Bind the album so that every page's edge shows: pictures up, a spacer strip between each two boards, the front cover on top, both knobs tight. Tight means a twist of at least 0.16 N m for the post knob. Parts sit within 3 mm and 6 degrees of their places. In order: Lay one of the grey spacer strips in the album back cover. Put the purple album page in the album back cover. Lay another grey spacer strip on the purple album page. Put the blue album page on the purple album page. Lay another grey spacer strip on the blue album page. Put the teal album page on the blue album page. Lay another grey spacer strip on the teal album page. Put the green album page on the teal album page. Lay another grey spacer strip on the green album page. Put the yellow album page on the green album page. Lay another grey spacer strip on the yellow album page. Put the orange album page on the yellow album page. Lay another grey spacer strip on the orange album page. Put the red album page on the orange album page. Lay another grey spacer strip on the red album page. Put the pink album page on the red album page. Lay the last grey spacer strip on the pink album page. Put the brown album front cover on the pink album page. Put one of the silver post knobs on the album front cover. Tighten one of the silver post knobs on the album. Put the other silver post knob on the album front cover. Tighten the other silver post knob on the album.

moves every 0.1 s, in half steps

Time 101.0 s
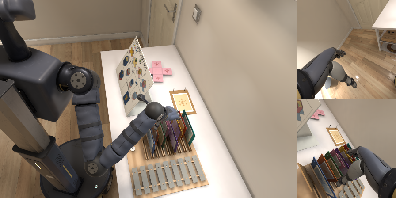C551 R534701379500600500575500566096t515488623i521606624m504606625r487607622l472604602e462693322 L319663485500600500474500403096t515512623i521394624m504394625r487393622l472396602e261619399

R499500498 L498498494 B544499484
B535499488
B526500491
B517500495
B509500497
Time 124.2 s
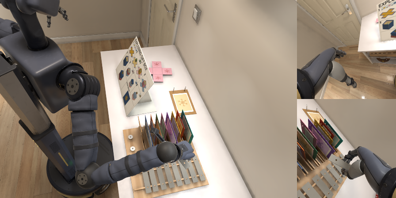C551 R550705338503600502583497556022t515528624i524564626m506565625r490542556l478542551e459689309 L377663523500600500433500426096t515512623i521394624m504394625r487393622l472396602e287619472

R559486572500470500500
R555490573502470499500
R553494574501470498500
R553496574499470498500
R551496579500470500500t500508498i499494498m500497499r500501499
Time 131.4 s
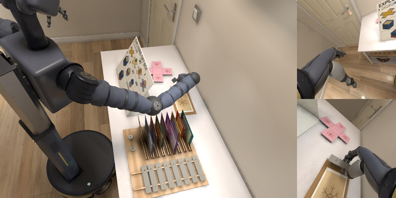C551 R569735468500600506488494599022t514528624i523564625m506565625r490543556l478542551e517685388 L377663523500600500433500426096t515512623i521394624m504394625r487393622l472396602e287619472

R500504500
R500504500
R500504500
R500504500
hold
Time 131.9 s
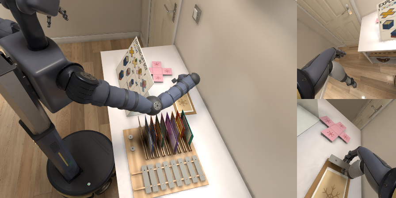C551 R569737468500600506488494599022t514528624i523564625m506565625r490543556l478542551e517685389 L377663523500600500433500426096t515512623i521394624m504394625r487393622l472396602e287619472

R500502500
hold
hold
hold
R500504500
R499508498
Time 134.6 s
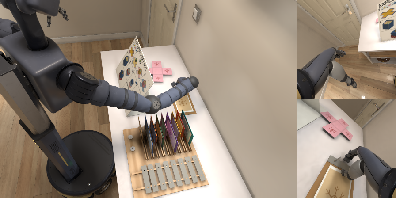C551 R569743468500600506488494599032t514523624i523570625m506570625r490543556l478542551e516687391 L377663523500600500433500426096t515512623i521394624m504394625r487393622l472396602e287619472

Rt500497500
hold
R500494500
R499486498t501499501
R499476498t501501501i500501500r500499502l500499502
R500466500r500498506l500499503
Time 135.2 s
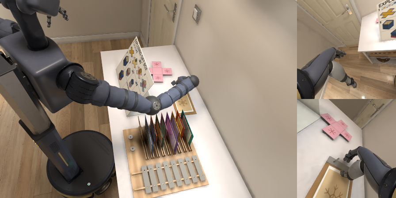C551 R569740468500600506488494599034t515521625i523570625m506570625r490542557l478541552e516686390 L377663523500600500433500426096t515512623i521394624m504394625r487393622l472396602e287619472

R500454500t500502500r500499505l500499503
R500450500r500499503l501499505
R500454500r500500502
R500460500r500500502l501499504
R500472500r500500502l500500502
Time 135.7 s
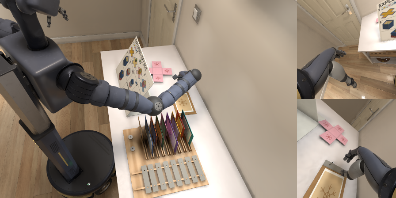C551 R569728468500600506488494599033t515522625i523571626m506570625r490541563l479539558e518684387 L377663523500600500433500426096t515512623i521394624m504394625r487393622l472396602e287619472

R500484500r500500502
R500492500r500500502l500500501
Rr500500502
hold
Rr500499501
hold
R501496496
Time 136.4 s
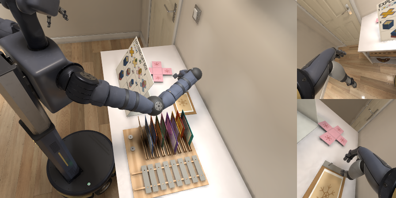C551 R569727468500600506488494599033t515522625i523571626m506570625r490540566l479539560e519683387 L377663523500600500433500426096t515512623i521394624m504394625r487393622l472396602e287619472

R502492487501502502500
R505486474503504503500
R509478460504504505500
R511470445504506507500
R509462433507506510500
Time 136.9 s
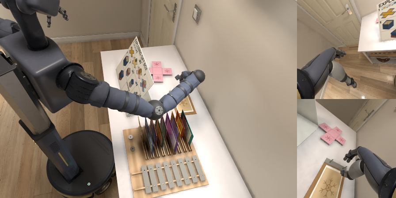C551 R570722460497600508491492599033t515522625i523571626m506570625r490540566l479539560e520683379 L377663523500600500433500426096t515512623i521394624m504394625r487393622l472396602e287619472

R511458424507508510500e505488432
R513454417508508512500
R512456413508510514500
R507460410511512517500
R502468408514514519500
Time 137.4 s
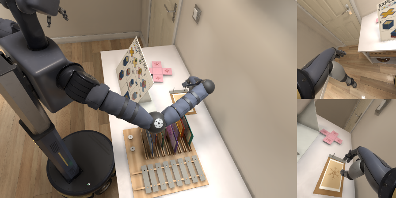C551 R572710438486597518502483598033t515522625i523571626m506570625r490540566l479539560e519680360 L377663523500600500433500426096t515512623i521394624m504394625r487393622l472396602e287619472

R497476407515516523500
R496480409516516525500
R497482411516516525500
R497484411515518523500
R496484409515518523500e472488433
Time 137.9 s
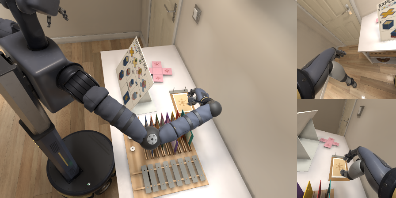C551 R571704414471589535522471593033t515522625i523571626m506570625r490540566l479539560e513678340 L377663523500600500433500426096t515512623i521394624m504394625r487393622l472396602e287619472

R495484412516516525500
R494486416516516525500
R492488417515518523500
R491488413515518523500
R491486413516516525500
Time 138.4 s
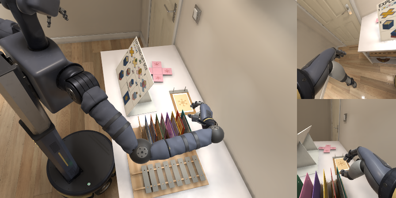C551 R569700391461575553544464583033t515522625i523571626m506570625r490540566l479539560e504678327 L377663523500600500433500426096t515512623i521394624m504394625r487393622l472396602e287619472

R491488415518516524500
R492494417518516524500e472506477
R491500421516516525500
R489506426516516525500
R484514432516516525500
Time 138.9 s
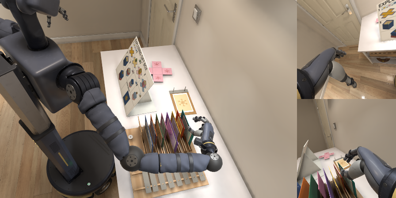C551 R567697370457556570564464568033t515522625i523571626m506570625r490540566l479539560e496680321 L377663523500600500433500426096t515512623i521394624m504394625r487393622l472396602e287619472

R482522439515516523500
R481524443515516523500
R479526444516516525500
R479528444518518524500
R477528444517518522500e467516489
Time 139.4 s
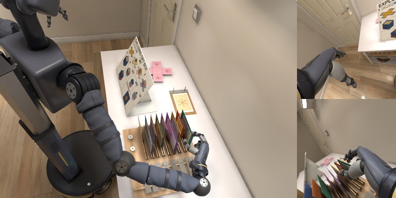C551 R562703355459535584581470551033t515522625i523571626m506570625r490540566l479539560e487687318 L377663523500600500433500426096t515512623i521394624m504394625r487393622l472396602e287619472

R476526447515516523500
R476526449515516523500
R477530451517516522500
R481534464516516520500
R482540480514514521500
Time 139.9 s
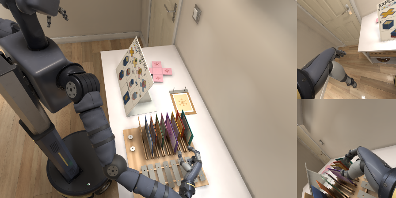C551 R556710342468515594592481534033t515522625i523571626m506570625r490540566l479539560e479691317 L377663523500600500433500426096t515512623i521394624m504394625r487393622l472396602e287619472

R484546503512514519500
R487550520511512516500e469544522
R488548529508510512500
R491540528507508510500
R494530521504504507500
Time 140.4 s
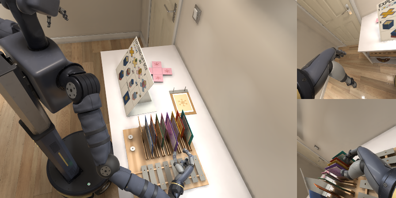C551 R553721346477502597597492523033t515522625i523571626m506570625r490540566l479539560e471700321 L377663523500600500433500426096t515512623i521394624m504394625r487393622l472396602e287619472

R496520514503502503500
hold
hold
R500500500
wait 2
R499500504
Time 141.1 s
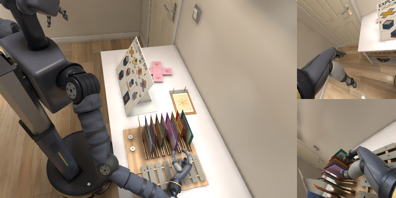C551 R552724348478500598597493522033t515522625i523571626m506570625r490540566l479539560e471702323 L377663523500600500433500426096t515512623i521394624m504394625r487393622l472396602e287619472

R497500509
R494500516
R494498523
R493498527
R494500529
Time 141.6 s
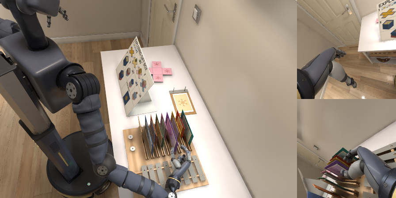C551 R551724353478500598597493522033t515522625i523571626m506570625r490540566l479539560e467704324 L377663523500600500433500426096t515512623i521394624m504394625r487393622l472396602e287619472

R494500529
R495500526
R496500520
R498500513
R498500507
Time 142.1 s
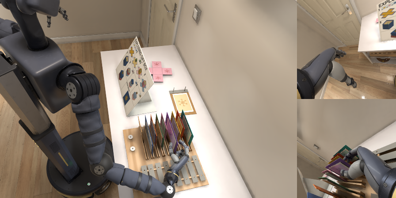C551 R550724359478500597597493522033t515522625i523571626m506570625r490540566l479539560e464706325 L377663523500600500433500426096t515512623i521394624m504394625r487393622l472396602e287619472

hold
hold
hold
Rt500506500i500495500m500495500
hold
Rt500506500i500495500m500495500
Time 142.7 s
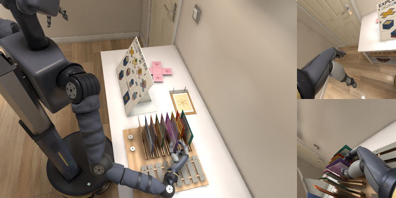C551 R550724359478500598597493522024t515527625i523566626m506566625r490540566l479539560e464706325 L377663523500600500433500426096t515512623i521394624m504394625r487393622l472396602e287619472

Rt500506500i500494500m500495500
Rt500505500i500495500m500495500
Rt500505500i500494500m500495500
Rt500505500i500494500m500495500
Rt500506500i500494500m500495500
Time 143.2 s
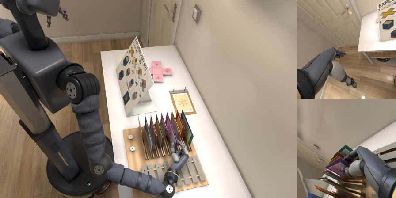C551 R550724359478500598597493522008t515535625i524558626m506559625r490540566l479539560e464706325 L377663523500600500433500426096t515512623i521394624m504394625r487393622l472396602e287619472

Rt500506500i500494500m500495500
Rt500506500i500494500m500495500
Rt500503500i500497500m500495500
Rt500509497i499495498m500497498
Rt502524490i497489495m499492495r500501498l500500498
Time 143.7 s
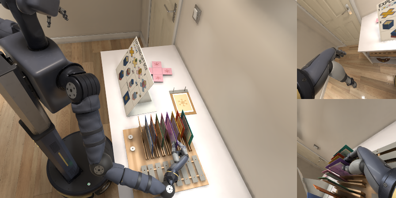C551 R550724359478500598597493522000t515539625i524554626m507554625r490540566l479539560e464706325 L377663523500600500433500426096t515512623i521394624m504394625r487393622l472396602e287619472

Rt504536481i496483491m498486491r500500497
Rt505538479i495480490m498484490r500500497l501500497
Rr500500497
Rr500500497l501501498
Rr500500497l500500498
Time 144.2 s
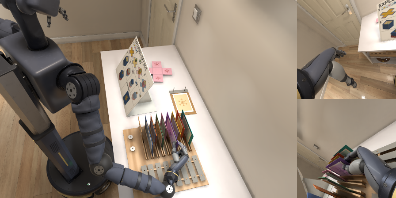C551 R550724359478500598597493522000t516541624i524554626m508553624r490540561l479540556e464706325 L377663523500600500433500426096t515512623i521394624m504394625r487393622l472396602e287619472

Rm497484491r500500497l500500498
hold
Ri495479490r500501497l500501498
R500496500
R500492500
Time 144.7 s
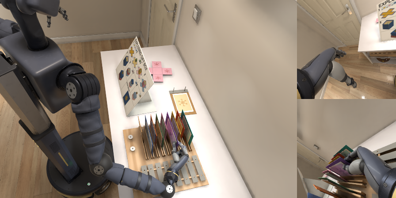C551 R550723359478500598597493522000t514541624i522554626m506553625r490541557l479541553e464706325 L377663523500600500433500426096t515512623i521394624m504394625r487393622l472396602e287619472

R499484498r499501499l500501498
R499474498
R498468499
R498466501r500501499
R498462501
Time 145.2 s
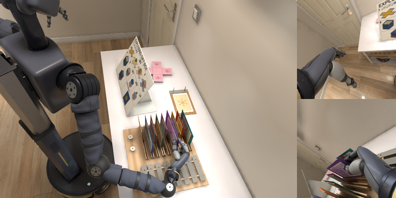C551 R550716359478500598597493522000t514541624i522554626m506553625r490542556l478541551e461705323 L377663523500600500433500426096t515512623i521394624m504394625r487393622l472396602e287619472

R498454501e486486481
R500442500
R500426500
R500418500
R500420500
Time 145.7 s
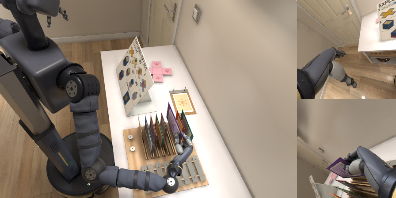C551 R549698359478500598597493522000t514541624i522554626m506553625r490542556l478541551e458701317 L377663523500600500433500426096t515512623i521394624m504394625r487393622l472396602e287619472

R500430500e496476478
R500444500
R500460500
R500476500
R501486502
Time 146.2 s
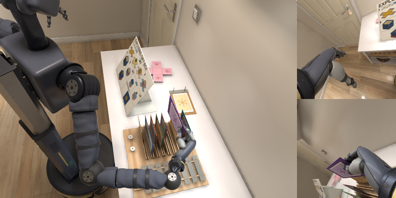C551 R549686359478500598597493522000t514541624i522554626m506553625r490542556l478541551e458696313 L377663523500600500433500426096t515512623i521394624m504394625r487393622l472396602e287619472

hold
hold
hold
Re498510509
Re504528526
Re508542541
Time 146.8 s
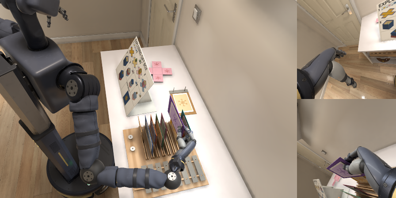C551 R549686359478500598597493522000t514541624i522554626m506553625r490542556l478541551e458699316 L377663523500600500433500426096t515512623i521394624m504394625r487393622l472396602e287619472

Re512546549
Re515544552
Re520542554
Re523538558
Re522528548
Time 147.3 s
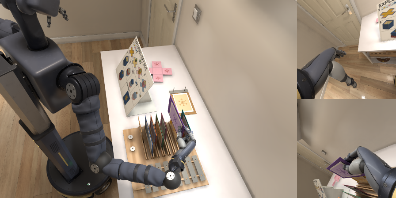C551 R549686359478500598597493522000t514541624i522554626m506553625r490542556l478541551e463710330 L377663523500600500433500426096t515512623i521394624m504394625r487393622l472396602e287619472

R503500503499500502500
R506500505498502507500
R509498510497502511500
R514496512496502516500
R520494517496502520500
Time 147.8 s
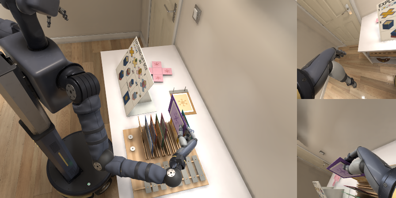C551 R552686361479500598598502521000t514541624i522554626m506553625r490542556l478541551e465711331 L377663523500600500433500426096t515512623i521394624m504394625r487393622l472396602e287619472

R523496522493504525500
R523496522493504527500
R523494522493504527500
R523494522493504527500
R523496522493504527500e520484490
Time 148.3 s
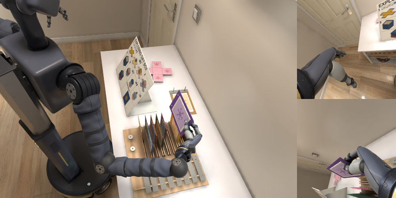C551 R558685367482501598595526517000t514541624i522554626m506553625r490542556l478541551e468706326 L377663523500600500433500426096t515512623i521394624m504394625r487393622l472396602e287619472

R523496522493504527500
R524496524493504527500e525484495
R521496523493504525500
R521494523495502525500i496479490m499485492r500501500
R522496525495502526500
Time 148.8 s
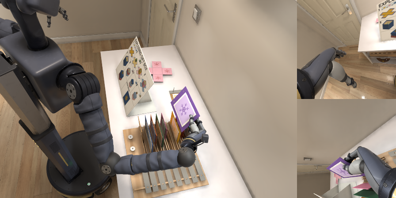C551 R564684373484503599586549512000t515541624i523553626m506554625r490543556l478541551e475701324 L377663523500600500433500426096t515512623i521394624m504394625r487393622l472396602e287619472

R523500527493504527500
R523502529493504527500i494481491m496483491
R522504531493504527500
R521506536493504525500
R518512540493504525500i494483491m496482489
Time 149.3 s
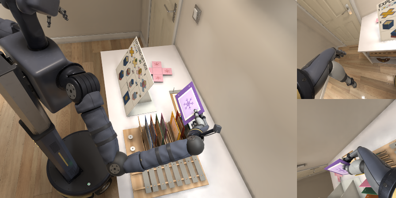C551 R570685382487505599572569506000t515541625i526552625m509554626r490543556l478541551e483693321 L377663523500600500433500426096t515512623i521394624m504394625r487393622l472396602e287619472

R518514547493504527500
R520518553493504527500
R520518554493504527500t507537479i497480490m498483490
R518520553493504527500e541466505
R517522551493502527500
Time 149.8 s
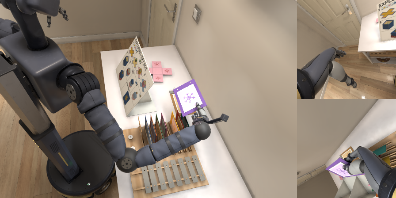C551 R576690395488508599552585500000t514541624i523553626m506554625r490543556l478541551e493686322 L377663523500600500433500426096t515512623i521394624m504394625r487393622l472396602e287619472

R517524551493502525500
R518524553493504525500
R516524556493504527500
R518526555493504527500
R518530553493504525500
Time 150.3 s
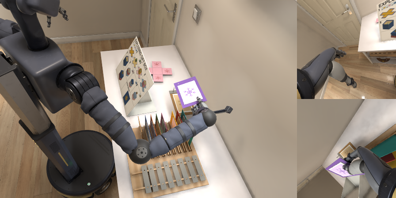C551 R580697410488511599530595493000t514541624i523553626m506554625r490543556l478541551e505678329 L377663523500600500433500426096t515512623i521394624m504394625r487393622l472396602e287619472

R515538552495504525500
R512546553494504523500
R506552548495502518500
R502554541496502514500
R500558535497502509500
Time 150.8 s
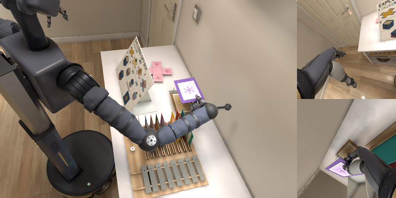C551 R583709423489513598511599488000t514541624i523553626m506554625r490543556l478541551e512681343 L377663523500600500433500426096t515512623i521394624m504394625r487393622l472396602e287619472

R501556531498502507500
R500552527500502506500
R498542521499502504500
R498528513499500502500
R500514506
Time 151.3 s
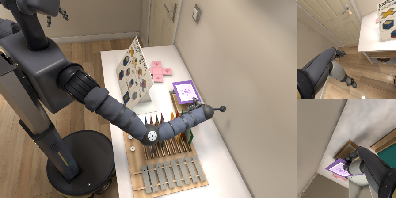C551 R583721429489514598506599487000t514541624i523553626m506554625r490543556l478541551e513686351 L377663523500600500433500426096t515512623i521394624m504394625r487393622l472396602e287619472

hold
R498502501
hold
hold
R499504498499500502500
